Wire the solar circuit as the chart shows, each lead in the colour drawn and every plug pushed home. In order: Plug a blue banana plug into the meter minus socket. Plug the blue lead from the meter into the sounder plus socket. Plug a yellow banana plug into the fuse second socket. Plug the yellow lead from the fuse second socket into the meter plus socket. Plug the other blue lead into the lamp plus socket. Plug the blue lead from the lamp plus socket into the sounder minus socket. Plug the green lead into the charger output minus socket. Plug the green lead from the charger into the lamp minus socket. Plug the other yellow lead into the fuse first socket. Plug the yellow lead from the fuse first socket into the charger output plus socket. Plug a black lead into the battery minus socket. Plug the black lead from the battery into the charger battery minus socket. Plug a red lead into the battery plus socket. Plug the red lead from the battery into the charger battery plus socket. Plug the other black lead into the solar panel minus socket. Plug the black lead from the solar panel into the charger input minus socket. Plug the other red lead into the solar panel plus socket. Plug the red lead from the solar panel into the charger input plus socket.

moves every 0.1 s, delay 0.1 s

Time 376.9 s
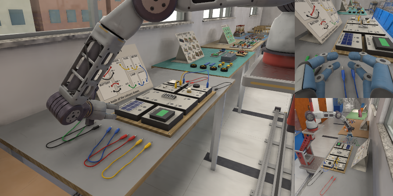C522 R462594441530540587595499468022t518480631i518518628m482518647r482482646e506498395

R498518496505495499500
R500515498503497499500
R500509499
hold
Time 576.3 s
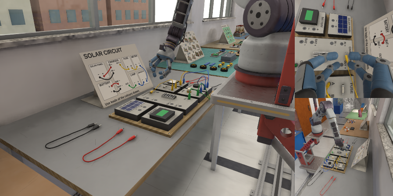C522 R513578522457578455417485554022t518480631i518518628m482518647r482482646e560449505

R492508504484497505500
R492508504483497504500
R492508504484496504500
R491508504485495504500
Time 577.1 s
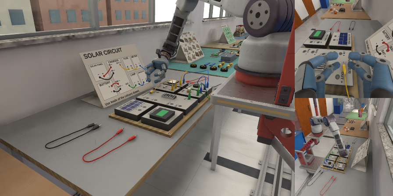C522 R507583524459548423411499547022t518480631i518518628m482518647r482482646e555482517

R499517500495498501500
R500515499
R499509499
hold
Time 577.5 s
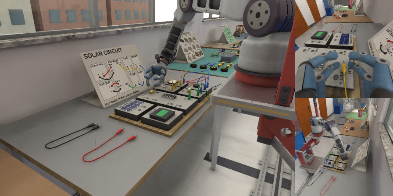C522 R507589523460543419410501544022t518480631i518518628m482518647r482482646e555490518

hold
hold
R500501500
R500503500499499501500
R500505500499498501500
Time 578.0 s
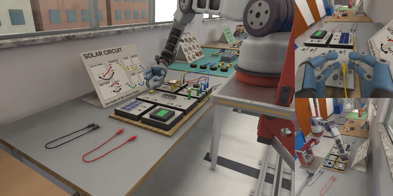C522 R506590523460543419410501544022t518480631i518518628m482518647r482482646e555491518

R500506500
R500506499500498500500
R501507499499498500500
R500507499
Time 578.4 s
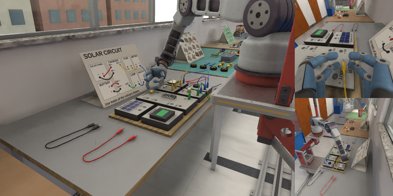C522 R506592523462542417409500542022t518480631i518518628m482518647r482482646e554495518

R500506500499499501500
R500506499500498501500
R500506500
R500505500500499500500
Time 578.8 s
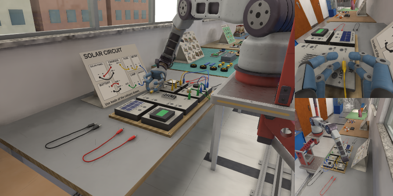C522 R507595523464541416408500539022t518480631i518518628m482518647r482482646e554498518

R500505500499499500500
hold
R500502500
R501501500
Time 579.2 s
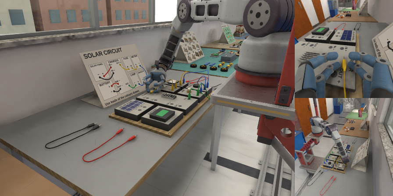C522 R507596523465540415408500538022t518480631i518518628m482518647r482482646e553500518

R500502500
R500502500
R500502500
R500503500m500501500
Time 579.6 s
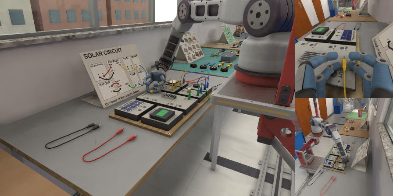C522 R507597523465540415408500538022t518480631i518518628m482517647r482482646e553501518

R500500500m500502500r500500501
hold
Rm500503500
Rm500501500
Rm500499500
Rr500500499
R500501500
R500502500
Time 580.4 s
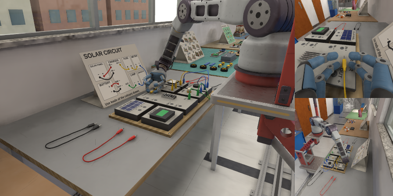C522 R507597523465540416408500538022t518480631i518518628m482518647r482482646e553501518

Rm500499500
Rr500499500
Rm500499500
Rm500498500
Rr500500501
hold
R501502500
hold
Rm500500499
Rm500492499r500509500
Rm500485494r500515494
hold
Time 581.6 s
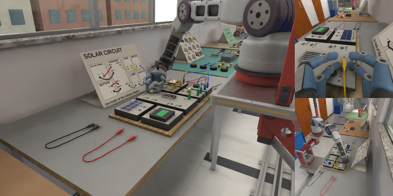C522 R507597523465540415408500538022t518480631i518518628m482515646r482484647e554501518

Rr500512494
Rr500509496
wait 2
Rr499508497
Rr499508497
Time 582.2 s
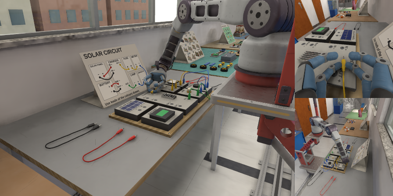C522 R507597523465540415408500538022t518480630i518518628m482510644r482487645e553501518

Rr499508497
Rr499508497
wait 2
R499496500
R499491500501501501500
R499486500502503501500
R500484499504505501500
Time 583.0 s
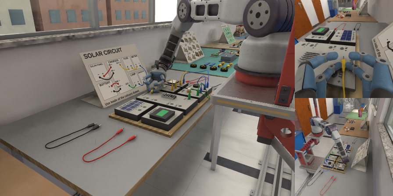C522 R507595523464541416408499539022t518480630i518518628m482510644r482487645e554497518

R501485498506507501500
R502488498507509501500
R502491499508510501500
R502492498509510500500
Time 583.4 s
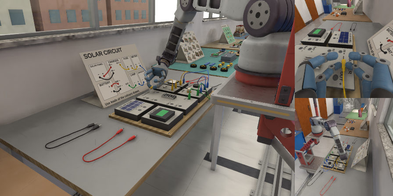C522 R507589522454547424413494549022t518480630i518518628m482510644r482487645e557483517

R502492497511510500500
R501492497512510499500
R501491496513509498500
R502491496514508496500
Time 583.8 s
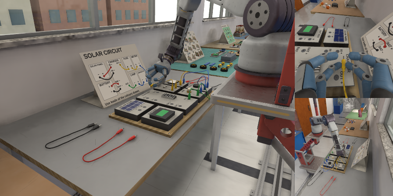C522 R507587522445557439421486559022t518480630i518518628m482510644r482487645e559468514

R502491496515507495500
R501491497515507495500
R501492497515506494500
R501494497516505494500
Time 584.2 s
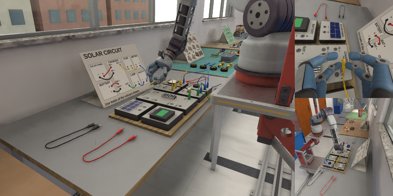C522 R508584521443571458426478563022t518480630i518518628m482510644r482487645e559453507

R500497497516505493500
R499499497515506493500
R500501498514506492500
R501502499514505491500
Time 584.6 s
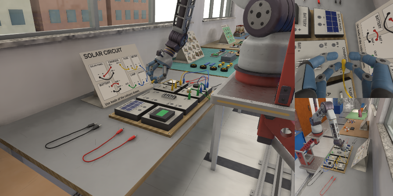C522 R508583520448583479428471563022t518480630i518518628m482510644r482487645e556443499

R501503499514504489500
R500503499514504488500
R500503499514503488500
R500503499513502487500
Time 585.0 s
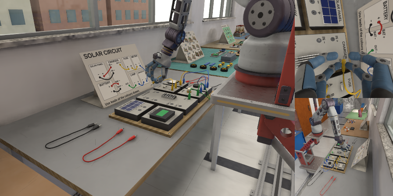C522 R508584521460592499428469562022t518480630i518518628m482510644r482487645e550438491

R500503500512501486500
R500504500512501486500
R501504500511501485500
R501504500510501485500
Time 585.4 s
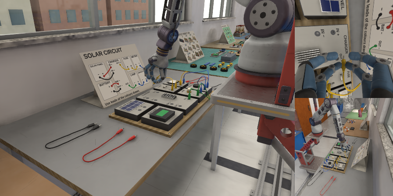C522 R509586521478596516423473558022t518480630i518518628m482510644r482487645e543437485

R500503501509501485500
R500504501508502486500
R500503501507502486500
R501503502506502487500
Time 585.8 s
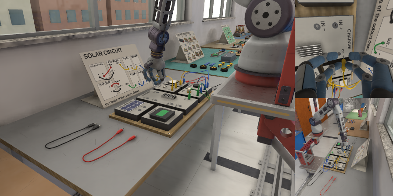C522 R510587522498596527420482557022t518480630i518518628m482510644r482487645e535439480

R501503501504503486500
R500505501503503486500
R500508499503503488500
R501512498502502491500
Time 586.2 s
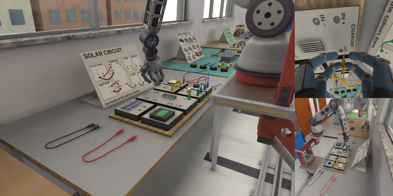C522 R511589522517593533419494559022t518480630i518518628m482510644r482487645e528444478

R500512498501501494500
R500511499500501496500
R500506500
hold
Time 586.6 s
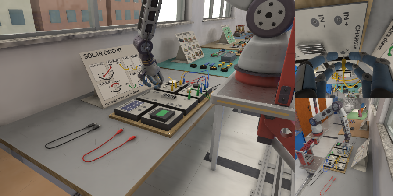C522 R511593522525591533420500560022t518480630i518518628m482510644r482487645e524449478

hold
R500500500501500500500
R500502500502500499500
R500503500502500498500
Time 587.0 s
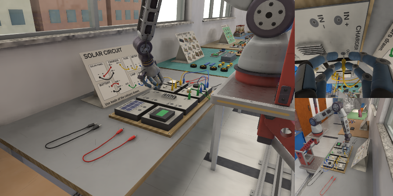C522 R512594522525591534420499560022t518480630i518518628m482510644r482487645e523450478

R500504500502500497500
R500504500503500496500
R500504500503500496500
R501504500503500497500
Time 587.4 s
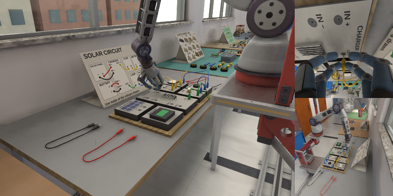C522 R512595522529588537420501560022t518480630i518518628m482510644r482487645e521453477

R501503500502500498500
R500503500
R499503500
R500503500
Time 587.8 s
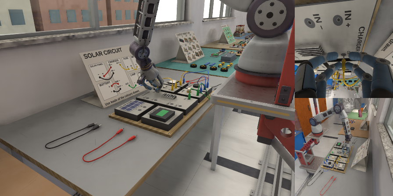C522 R512596522531587539420502561022t518480630i518518628m482510644r482487645e520454477

R500502500
R500502500
R500502500
R500502500
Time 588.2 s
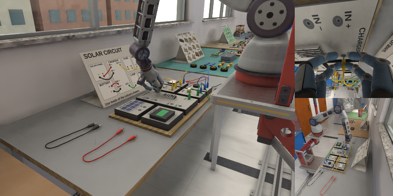C522 R512597522531586539420502560022t518480630i518518628m482510644r482487645e519455477

hold
hold
hold
R500502501
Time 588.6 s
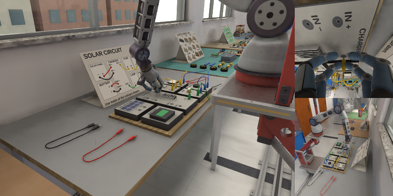C522 R512598522531586539420502560022t518480630i518518628m482510644r482487645e519455477

R500503501
R500504500
R500504500
R500504500
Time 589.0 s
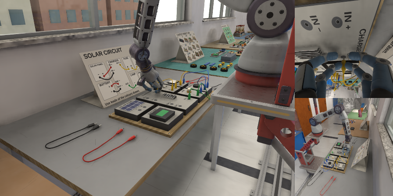C522 R512599522531586539420501561022t518480630i518518628m482509643r482488645e519456477

R500504500
hold
hold
hold
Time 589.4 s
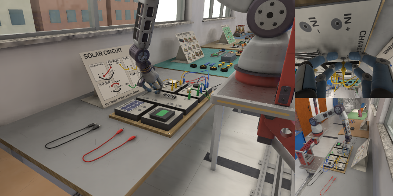C522 R512599522531586539420501561022t518480631i518518628m482509643r482488645e518457477

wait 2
Rm500507499r500492500
Rr500493499
Rm500507498r500493498
Rm500509501r500495500
Rm500505503r500499502
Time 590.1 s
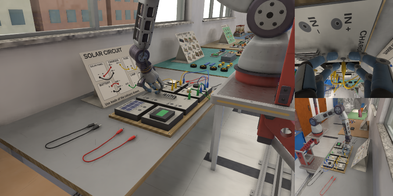C522 R512600522531586539420501561022t518480631i518518628m482516641r482481643e519457478

Rm500500503r500501503
Rm500498502
Rm500499502
Rm500500502
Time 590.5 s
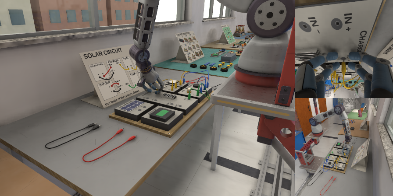C522 R512600522531587539420502560022t518480631i518518628m482518646r482482646e519457478

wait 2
R500497500499500501500
R500495500497500503500
R501491500495500505500
R502490500494500506500
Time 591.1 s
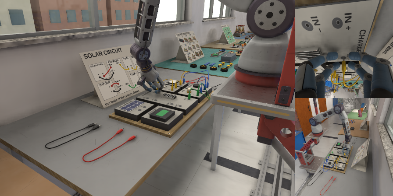C522 R512598522528589536420501560022t518480631i518518628m482518646r482482646e521454478

R502490501495500506500
R501493501496500504500
R501496501
R500499500499500501500
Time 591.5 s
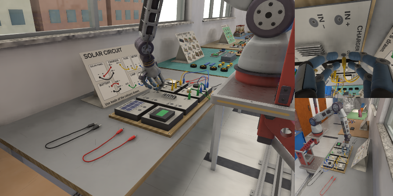C522 R512595522523592531420500560022t518480631i518518628m482518646r482482646e525450480

R500500500
hold
hold
Rm500491500r500509500
hold
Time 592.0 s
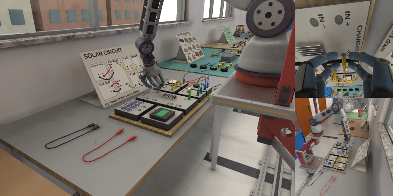C522 R512595522523592531420499560022t518480631i518518628m482517646r482483646e525449480

Rm500491499r500509499
Rm500491498r500509498
Rm500488497r500511498
Rm500488496r500511497
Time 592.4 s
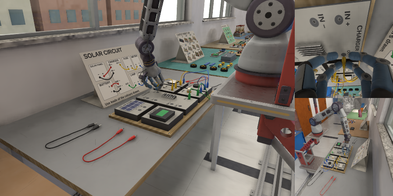C522 R512595522523592531420499560022t518480631i518518628m482511647r482488647e525449480

Rm500486495r500513496
Rm500485493r500515493
hold
Rm500485493r500515493
hold
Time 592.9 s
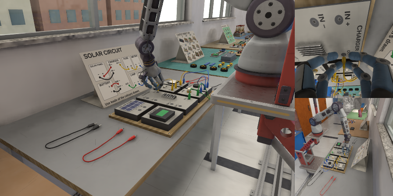C522 R512595522523592531420499560022t518480631i518518628m482511647r482489647e525449480

hold
R500502500
R500503500
R500504500
R500505500
R500506499
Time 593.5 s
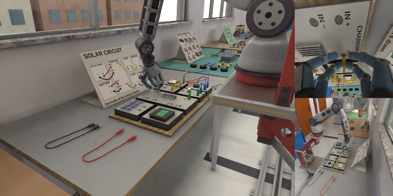C522 R512595522523592531420499560022t518480630i518518628m482511647r482489647e525450480

R500506499
R501506500
R501506500
R501507500
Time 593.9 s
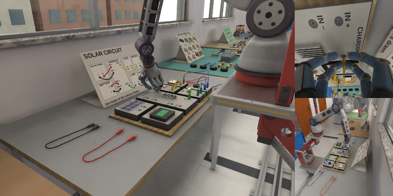C522 R512596522523592531420499560022t518480630i518518628m482510646r482490647e524451480

R501507500
hold
hold
R501504501
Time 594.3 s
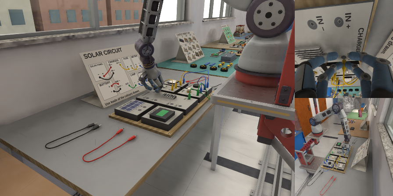C522 R512597522523592531420499560022t518480630i518518628m482509646r482490646e524451480

hold
hold
Rm500507499r500493499
hold
Rm500507499r500493499
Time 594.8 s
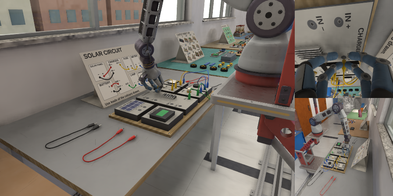C522 R512598522523592531420499560022t518480630i518518628m482511645r482488645e524452480

Rm500508499r500491500
Rm500505501r500496501
Rm500502502r500499501
Rr500502501
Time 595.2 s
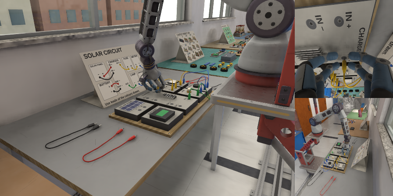C522 R512598522523592531420499560022t518480630i518518628m482519645r482480646e524452481

hold
hold
R500498500m500499500
R500495500
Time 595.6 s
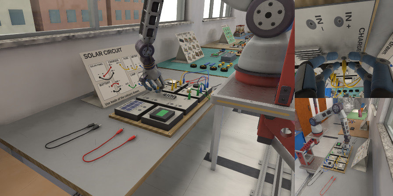C522 R512598522523592531420499560022t518480631i518518628m482518646r482482646e524452481

R500491501
R500490501
R501491501
R501493501
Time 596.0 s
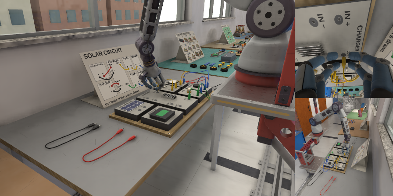C522 R512594522522592531420499560022t518480631i518518628m482518646r482482646e526449480

hold
hold
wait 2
R501501500
R501502500
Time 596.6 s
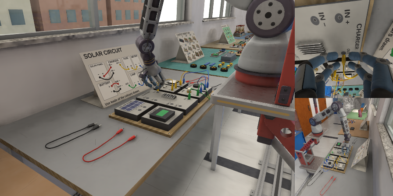C522 R512594523523592531420499560022t518480631i518518628m482518646r482482646e526448480

R501502500
R500502500
hold
hold
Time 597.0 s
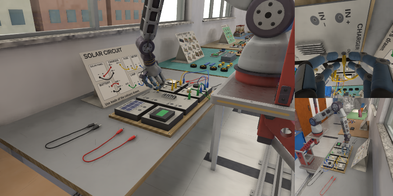C522 R513594523523592531420499560022t518480631i518518628m482518646r482482646e526449480

hold
Rm500493501r500507501
Rm500491500r500509500
Rm500490499r500510499
Rm500493498r500507498
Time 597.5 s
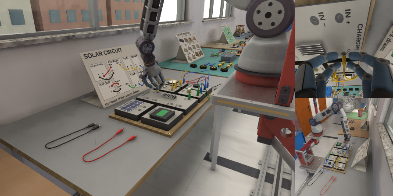C522 R513594523523592531420499560022t518480631i518518628m482512647r482488647e526449480

Rm500490497r500510497
Rm500488496r500512496
Rm500487496r500513496
Rm500486494r500514494
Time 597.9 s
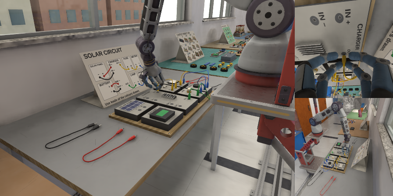C522 R513594523523592531420499560022t518480631i518518628m482510647r482490647e526449480

Rm500485493r500515493
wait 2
R500501500
R499502499
R499503499
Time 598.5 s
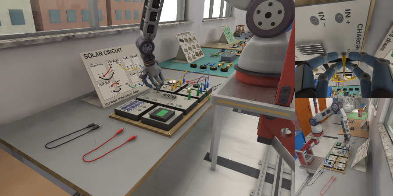C522 R513594523523592531420499560022t518480630i518518628m482510647r482490647e526449480

R499504499
R499504500
R500504500
R500504500
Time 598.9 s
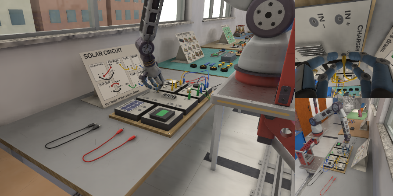C522 R512595522523592531420499560022t518480630i518518628m482510647r482490647e525450480

R500504499
hold
hold
Rm500494498r500505499
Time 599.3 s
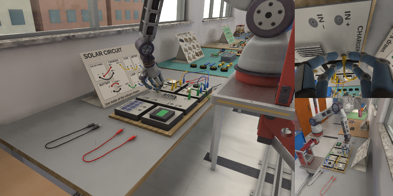C522 R512596522523592531420499560022t518480630i518518628m482511647r482490647e525450480

Rm500491497r500508498
Rm500487495r500511496
Rm500486495r500514495
Rm500486494r500515494
Rm500485493r500515493
hold
R500504500
R500505500
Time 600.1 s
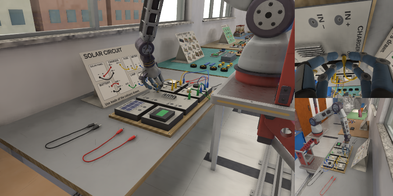C522 R512596522523592531420499560022t518480630i518518628m482510646r482490646e525450480

R500506500
R501507500
R501508499
R501507499
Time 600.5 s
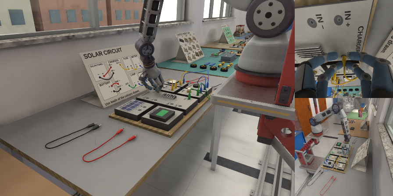C522 R512597522523592531420499560022t518480630i518518628m482511646r482490646e524451480

R500506499
hold
Rm500494499r500505499
Rm500490498r500507499
Rm500490499r500510499
Rr500510498
